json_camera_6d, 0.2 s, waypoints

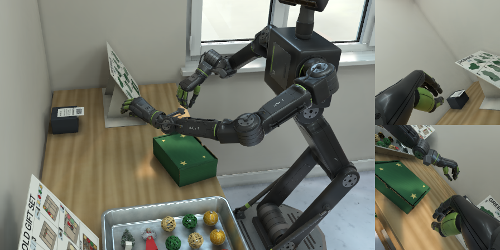R 3 -85 1802, -14 89 44, -82 15 -56, 6, tips 14 36 125, 21 57 125, 4 58 125, -13 58 122, -28 60 110. L -226 -55 1665, -66 21 72, 47 87 17, 6, tips 15 -36 125, 21 -58 126, 4 -58 126, -12 -58 122, -28 -60 109. Base. Camera 1791, 2 -86 -51
{"right": {"position": [0.003, -0.085, 1.802], "rotation": [0.559, 0.434, -0.706, -0.817, 0.145, -0.558], "gripper": 0.006, "thumb": [0.014, 0.036, 0.125], "index": [0.021, 0.057, 0.125], "middle": [0.004, 0.058, 0.125], "ring": [-0.013, 0.058, 0.122], "little": [-0.028, 0.060, 0.110]}, "left": {"position": [-0.226, -0.055, 1.665], "rotation": [0.593, -0.451, 0.667, 0.465, 0.868, 0.173], "gripper": 0.006, "thumb": [0.015, -0.036, 0.125], "index": [0.021, -0.058, 0.126], "middle": [0.004, -0.058, 0.126], "ring": [-0.012, -0.058, 0.122], "little": [-0.028, -0.060, 0.109]}, "base": [0.000, 0.000, 0.000]}

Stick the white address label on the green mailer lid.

{"right": {"position": [0.004, -0.085, 1.802], "rotation": [0.559, 0.434, -0.706, -0.817, 0.145, -0.558], "gripper": 0.006, "thumb": [0.015, 0.036, 0.125], "index": [0.021, 0.058, 0.126], "middle": [0.004, 0.057, 0.125], "ring": [-0.013, 0.058, 0.122], "little": [-0.028, 0.060, 0.110]}, "left": {"position": [-0.236, -0.065, 1.679], "rotation": [0.642, -0.373, 0.670, 0.365, 0.917, 0.160], "gripper": 0.007, "thumb": [0.015, -0.035, 0.124], "index": [0.021, -0.058, 0.126], "middle": [0.004, -0.058, 0.126], "ring": [-0.012, -0.058, 0.122], "little": [-0.028, -0.060, 0.109]}, "base": [0.000, 0.000, 0.001]}
